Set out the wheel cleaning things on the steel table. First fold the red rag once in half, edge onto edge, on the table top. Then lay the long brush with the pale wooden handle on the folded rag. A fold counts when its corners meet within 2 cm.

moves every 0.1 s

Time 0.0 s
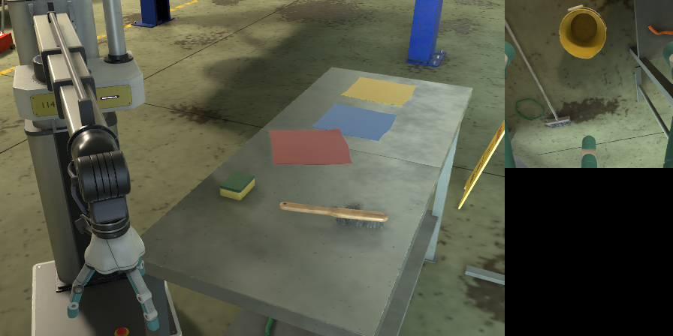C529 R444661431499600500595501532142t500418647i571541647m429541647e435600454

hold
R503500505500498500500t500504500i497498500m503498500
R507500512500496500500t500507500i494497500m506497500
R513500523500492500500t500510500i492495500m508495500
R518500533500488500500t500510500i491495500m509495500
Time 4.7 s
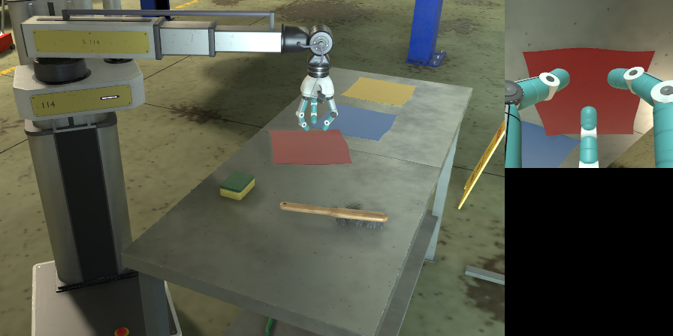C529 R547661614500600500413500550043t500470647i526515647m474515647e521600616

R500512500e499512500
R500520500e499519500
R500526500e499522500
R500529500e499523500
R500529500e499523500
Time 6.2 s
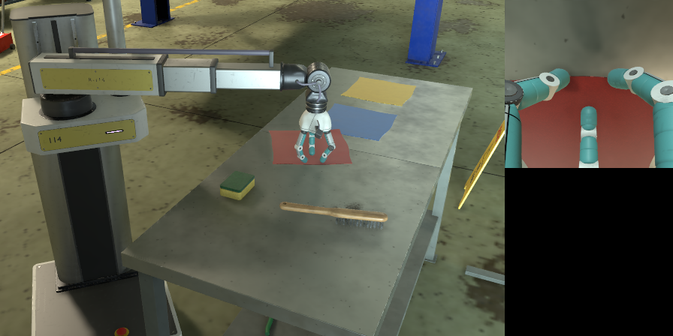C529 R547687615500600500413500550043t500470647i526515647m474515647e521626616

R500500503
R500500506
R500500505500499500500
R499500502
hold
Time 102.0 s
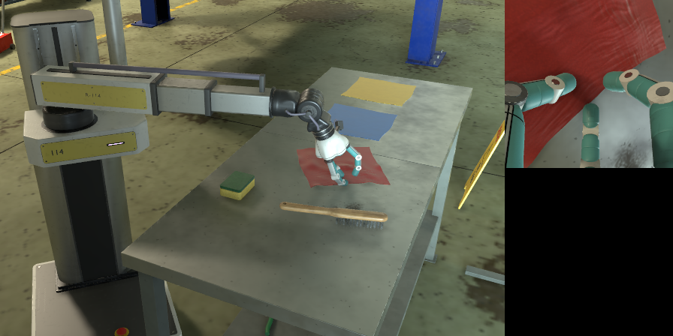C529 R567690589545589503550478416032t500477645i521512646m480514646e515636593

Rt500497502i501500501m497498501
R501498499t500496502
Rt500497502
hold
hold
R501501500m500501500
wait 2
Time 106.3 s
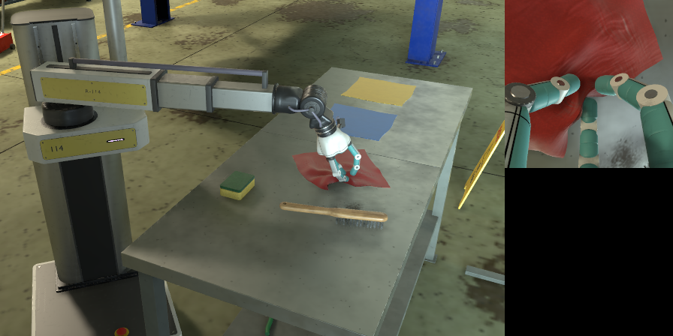C529 R568688589543590503550479416024t500478647i517510646m483510646e516633592

Rt500493500i509505501m492504501
Ri503502500m497502500
Ri501500500
Rt500501500
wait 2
R500500497502499499500t500497500i502501500m498501500
R499499493505499499500t500495500i504502500m496502500
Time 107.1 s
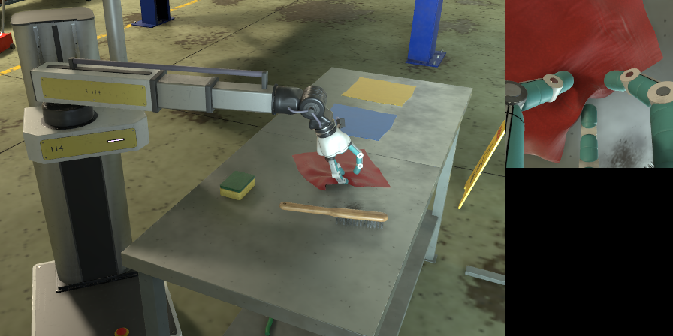C529 R568688588544590505551480416037t500473647i523513646m477513647e516633591

R499497488508498499500i504502500
R499496486510498499500
R499496488509498499500i501501500
R500497491506499499500
R500498496503499499500
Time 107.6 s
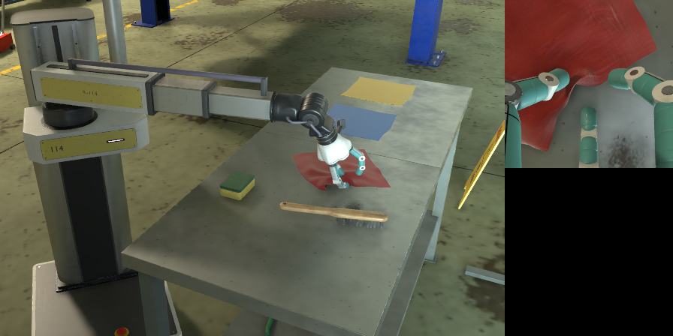C529 R567687583545587518553490416044t500470647i526515647m474515647e516633579

hold
R499499500501500500500
hold
R500500499
hold
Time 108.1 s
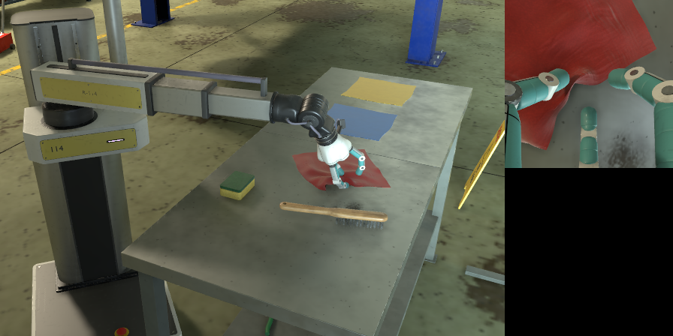C529 R567687583545587520553492416044t500470647i526515647m474515647e515633578

R500500500
R500497500
R500491500e500491501
R500483500e500484501
R500477500e499479500
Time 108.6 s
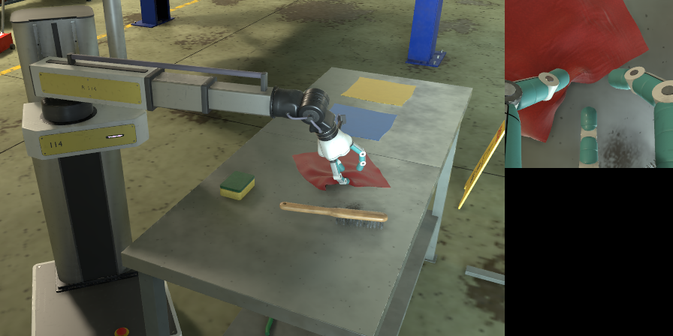C529 R567682583545587520553491416044t500470647i526515647m474515647e515630578

R500476500e499477500
R500481500e500480501
R499489500e500489501
hold
hold
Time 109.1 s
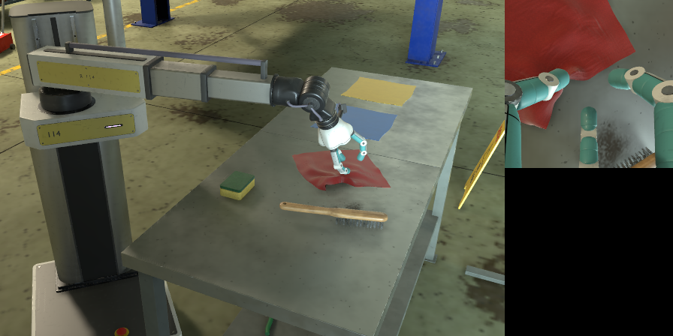C529 R567675583545587520553491416044t500470647i526515647m474515647e515622578

R500502501498498500500t500499500i501500500m499501500
R500502502496495501500t500496500i504502500m496502500
R500503503495491502500t500492500i507504500m493504500
R500504503493489502500t500490500i509505500m491505500
R500505504492487502500t500489500i510506500m490506500
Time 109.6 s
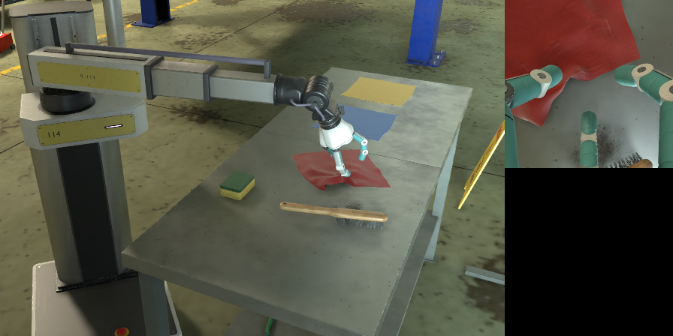C529 R567677584541589518563487423058t500462647i532518647m468518647e518622580

R500505505491486503500t500489500i510506500m490506500
R500505505491485503500t500490500i509506500m491505500
R500505505492485503500i506504500
R500504504492484503500
R500504505492484504500
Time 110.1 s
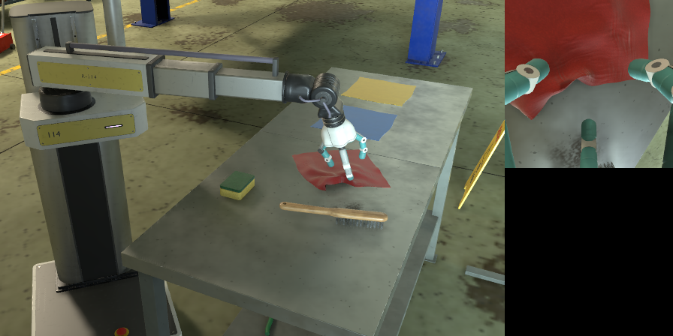C529 R567680586531594513583480449084t500449647i543525647m457525647e523622584

R500504505493485504500
R500504505493485504500
R500504504493484504500
R500503505494484504500
R500503505495484504500
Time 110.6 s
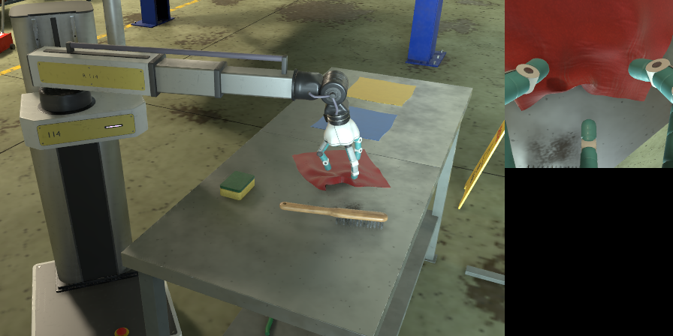C529 R567681588522597509595481474085t500449647i544525647m457525647e529622588

R499503505495484504500
R500502505494484504500
R500502505495484504500
R500501505495484505500
R500502505496484505500
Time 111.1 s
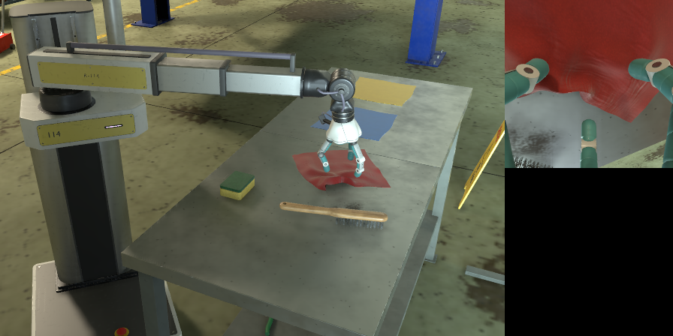C529 R566683591510599504599489508085t500449647i544525647m457525647e534622593

R500501505496484505500
R500501504497484505500
R500500504497486505500
R500500503498488504500
R500500503498491503500
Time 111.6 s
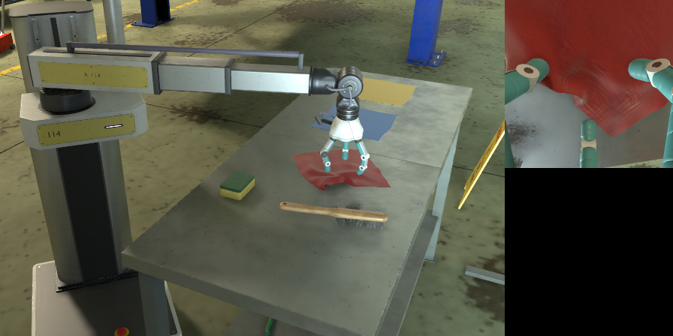C529 R566683593501600501594498534085t500449647i544525647m457525647e540622597

R500500502499495502500
R499500501499498501500
R499500500500499500500
R500500500
hold
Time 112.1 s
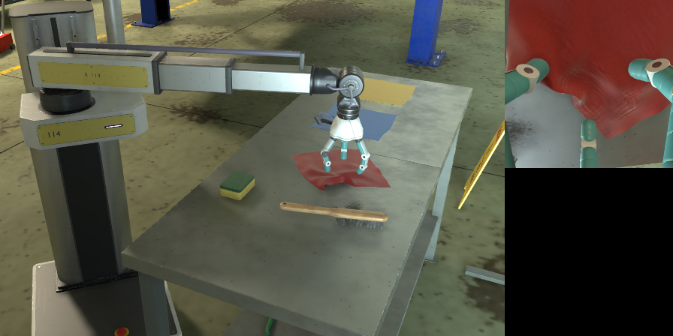C529 R566683594500600500593500537085t500449647i544525647m457525647e541622598

hold
R500505500e500505500
R500512500e500512500
R500517500e500517500
R500515500e500516500
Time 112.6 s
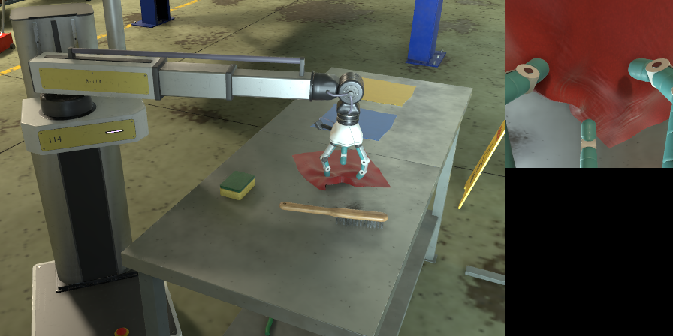C529 R566688594500600500593500537085t500449647i544525647m457525647e541626598

R500509500e500509500
hold
R499499500
hold
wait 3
R500501500
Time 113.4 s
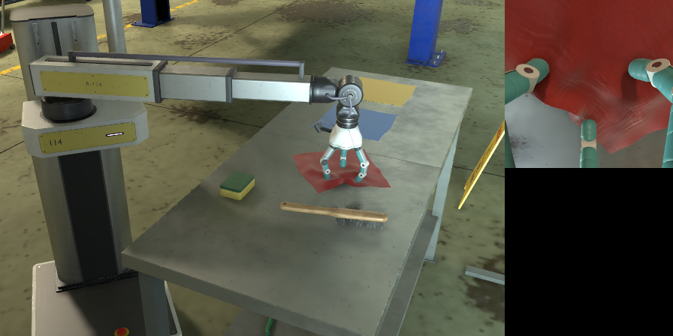C529 R566690594500600500593500537085t500449647i544525647m457525647e541628598

R500503500
R500504500
R500504500
R500504500
R500500500
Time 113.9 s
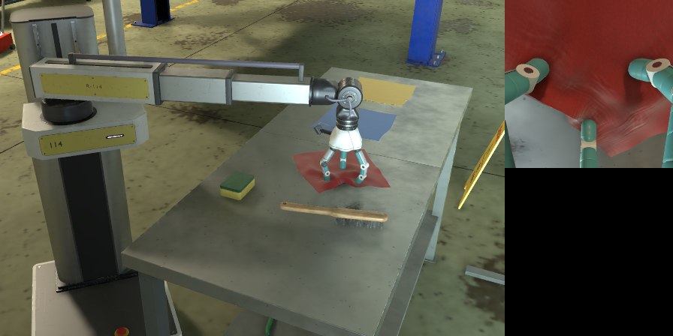C529 R566691594501600500593500537085t500449647i544525647m457525646e541630598

R500499500
hold
hold
Rm499501500
hold
hold
R500500500
hold
Rm499501501
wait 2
Rt500498500i502501500m497502500
Rt500494500i505503500m493504500
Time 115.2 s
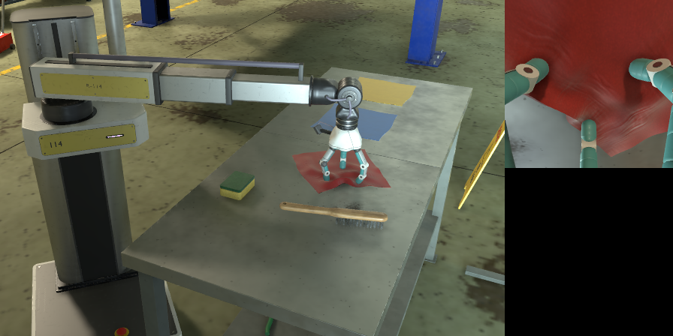C529 R566691594501600500593500537085t500449647i544526647m456525647e541629598

Rt500491500i508504500m489507500
Rt500489500i510505500m486509499
Rt500489500i510506500m484510499
Rt500489500i510506500m484509498
Rt500489500i510506500m488506499
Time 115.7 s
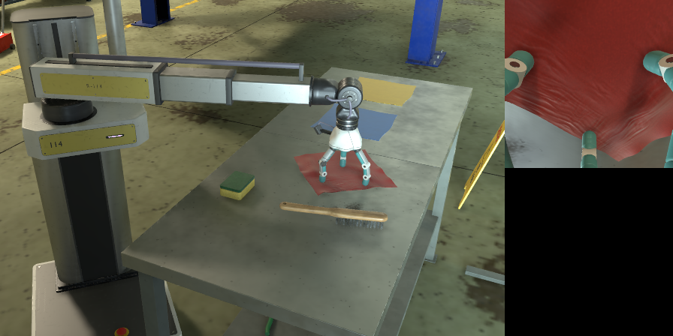C529 R566691594500600500593500537122t500433647i557533647m436537646e541630598

Rt500490500i510506500m495503500
Rt500490500i510506500m497502501
Rt500495501i507504500m498501501
Rt500495500
hold
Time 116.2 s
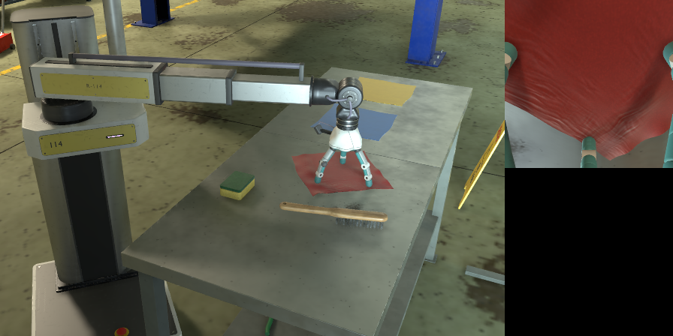C529 R566691594500600500593500537142t500419647i571541647m428541646e541629598

Rt500497499
hold
Rt500499500
Rt500501500
Rt500501500
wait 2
R500501500
hold
R500502500
hold
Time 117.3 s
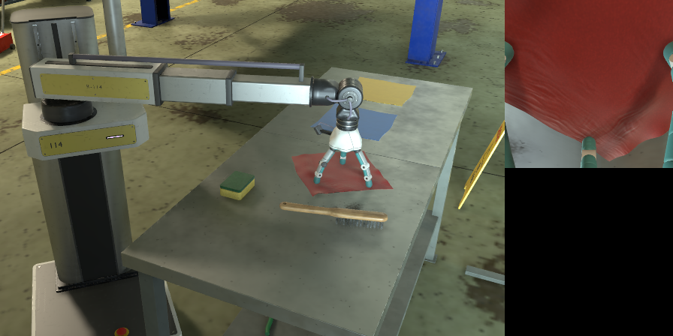C529 R566692594500600500593500537142t500417646i571542647m428542646e541630598

hold
Rt500501501m501499501
Ri499499500
Rm502499501
Rt500502501m502498501
R497500503
R493500507t500503501i499498501
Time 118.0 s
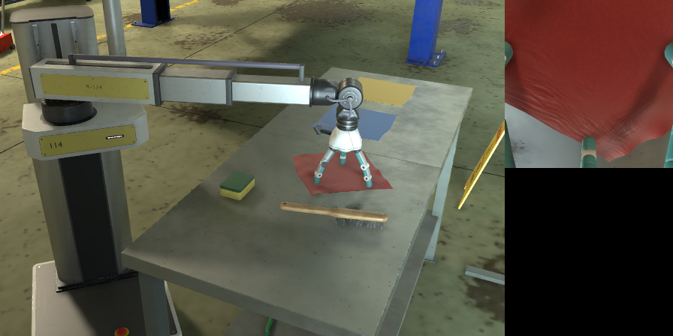C529 R565692594500600500593500537142t500417646i572542646m428542646e541630598

R487500514501502499500i499498501m503498501
R482501519501505499500
R478501523500508500500
R475500524500511500500m503499501
R474500525501513499500t500503502i498498501
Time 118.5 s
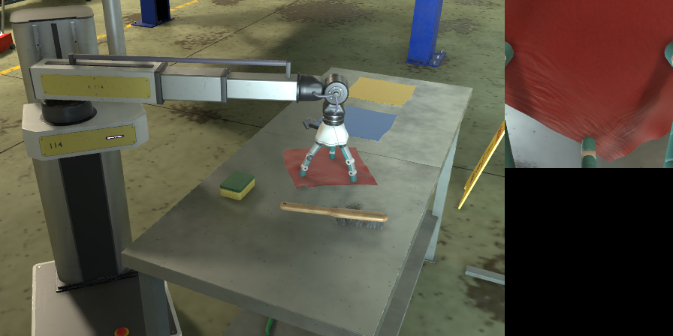C529 R557692602499600499596501529142t500417646i572541646m428541646e531630607

R473500524501514499500
R474501525500515500500t500503501
R475501525500515500500
R474501525500516499500t500504501m502498502
R474500525500516499500
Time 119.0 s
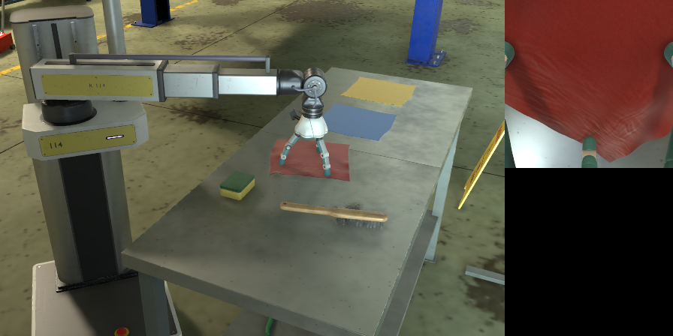C529 R543692616500600500600500501142t500418646i571542646m428542646e518630618

R474500526501515499500m503497502
R475501526501514499500m504497502
R475501526500512499500
R476501526500510500500i498498501
R476500527501507499500i498498502m505496502
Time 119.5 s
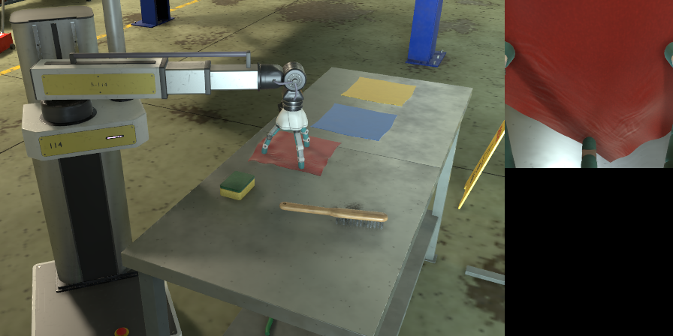C529 R530692629499600500598501478142t500418647i572542646m428542646e505630629

R476500527501504499500
R477500525500502499500
R481501521t500502501
R486501516i497497502
R490501512
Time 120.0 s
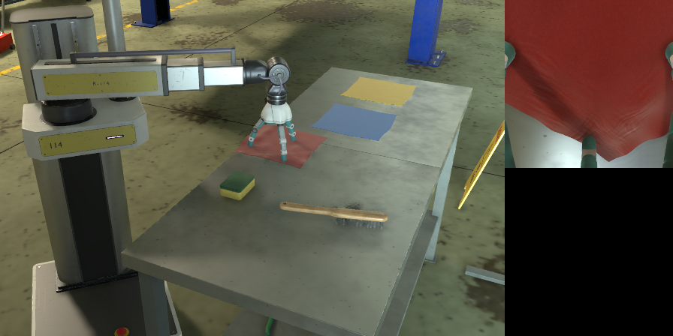C529 R519692640500600500597500474142t500418647i572542646m429541646e494630638

Rt500502501i496496502
R498500503t500502501i495495502
Rm504496502
hold
hold
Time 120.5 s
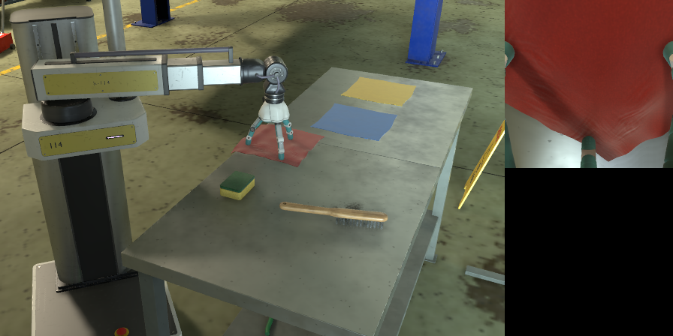C529 R518691642500600500597500475142t500418647i571541647m429540646e493630639

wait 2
R499501503i496497501
R499501505m504497502
R500500507
R500500507
hold
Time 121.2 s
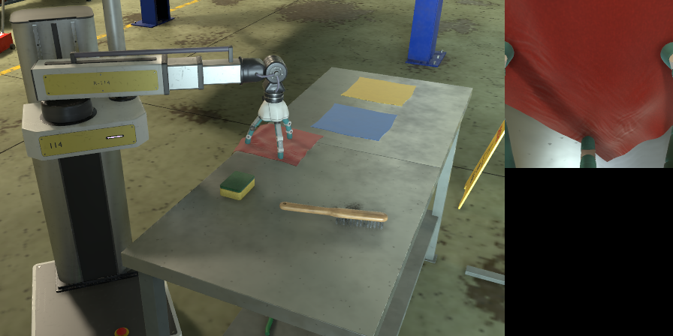C529 R518691644500600500597500474142t500418647i569540647m429540646e493630641

Ri499498501m505498502
Rm505499502
Ri500498501
Rt500503501
R501497501i500499501e500497500
R501491501m504499502e500490500
R500485501e500485500
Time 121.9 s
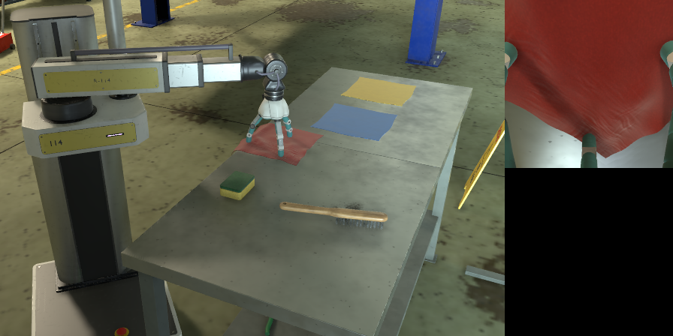C529 R518689645500600500597500474142t500420647i570539648m432539648e492628642

R499485500t500499499i501501499m499501499e500485500
R500492500t500498499i501502499m497501498
hold
Rm497501499
Rt500499500
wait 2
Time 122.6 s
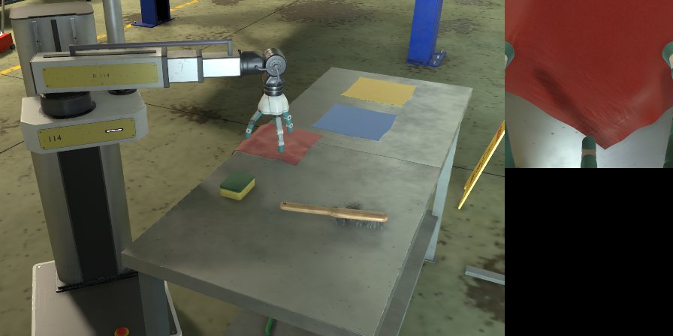C529 R518686645501600500597499474142t500418647i570541647m429541647e492625642

R497499502500498500500t500505500i497498500m503498500
R494499504500494500500t500508500i494496500m506496500
R490499507500490500500t500510500i492495500m509495500
R488500509499487499500t500510500i491495500m509495500
R486500510497486496500t500508500i491495500m509495500
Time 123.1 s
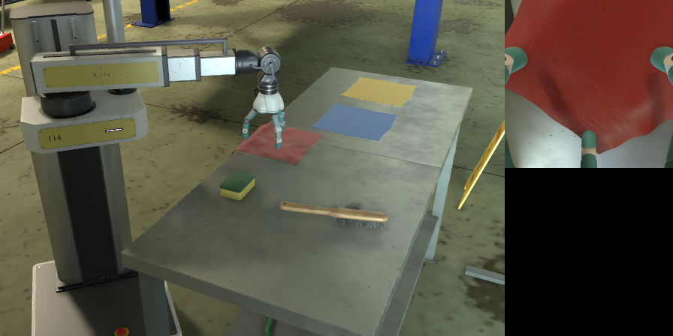C529 R513686648502600499599498490123t500431647i560535647m440535647e488625644

R485499510496486494500t500506500i491495500m509495500
R486498510495486492500t500505500i491495500m510495500
R487498510494487491500t500506500i491495500m510494500
R487496509492488491500t500507500i491495500m510494500
R487495509492488491500t500507500i496498500m504498500
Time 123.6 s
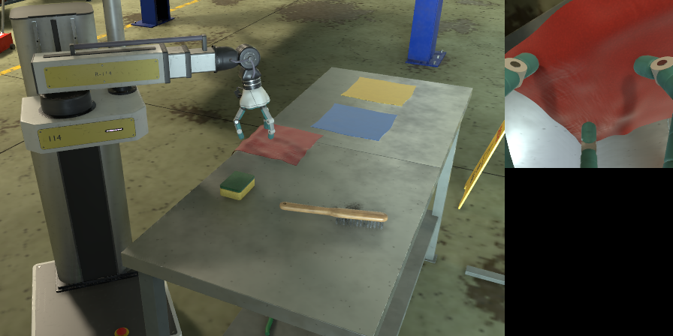C529 R507685653518598489597484515095t500441647i547527647m454527647e473625652

R488494509492489491500t500508500i496498500m504498500
R488493508491489491500t500508500i497498500
R488492509491489491500t500499500i495497500m506497500
R488491509490489491500t500509499i481489497m519489497
R487491509490489493500t500499500i499500500m500499500
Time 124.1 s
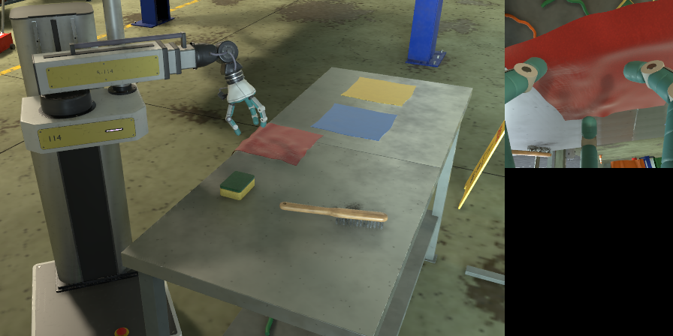C529 R501680657537591479588473538071t500450647i535521646m465520646e456625660

R487491510490488494500t500502500i504502500m495502500
R488493509491489496500t500503500i506503501m494504501
R489495508493490498500t500501500i504502500m496503500
R492497506495492500500
R494499504497495500500
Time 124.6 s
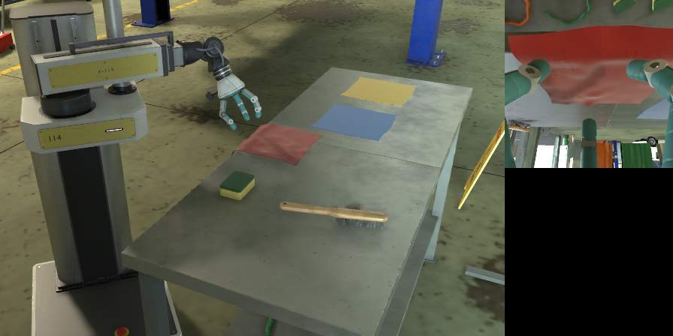C529 R496677661545586474579476557082t500450647i542524647m458525647e446625665

hold
hold
hold
R500502500
R499509500e500509500
R499518500e500517500
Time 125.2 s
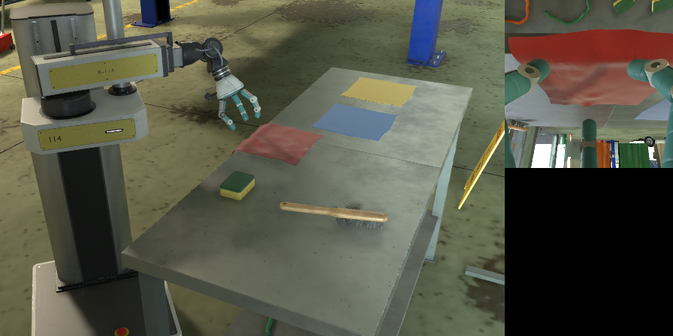C529 R495678662545586475578476558083t500450647i543525647m457525647e445626666

R500525500e502522500
R500528500e503523499
R500527500e503523499
R500524500e501522500
R500518500e499519501
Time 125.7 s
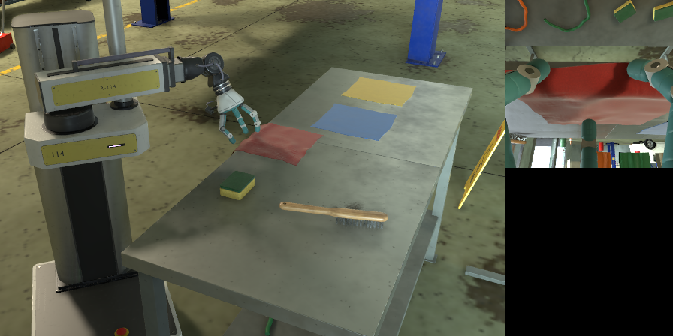C529 R495692662544586475578476557083t500450647i543525647m457525647e445639666

hold
hold
hold
hold
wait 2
R500501500
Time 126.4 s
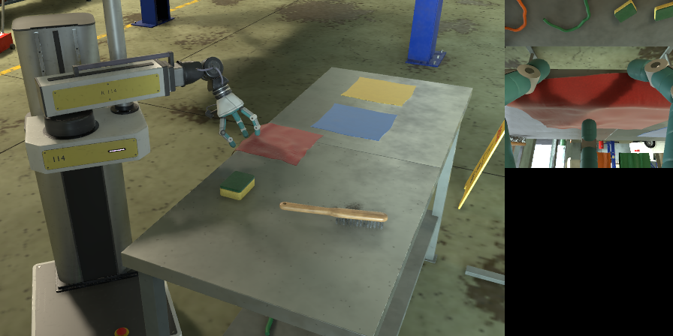C529 R495694662545586475578476558083t500450647i543525647m457525647e445641666

R500502500
R500503500
R500503500
R500504500
R500504500
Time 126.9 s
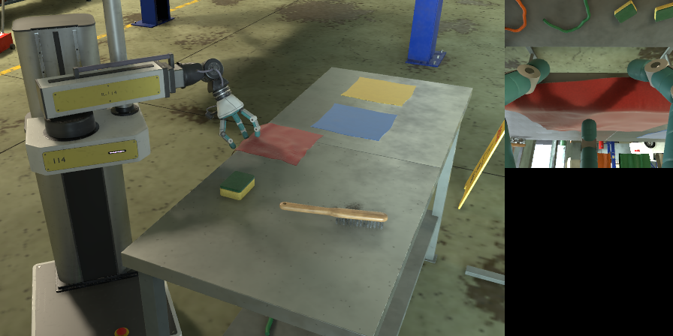C529 R495695662545586475578476558083t500450647i543525647m457525647e445642666

R500505500
R500505500
R500505500
R500504500
R500503500
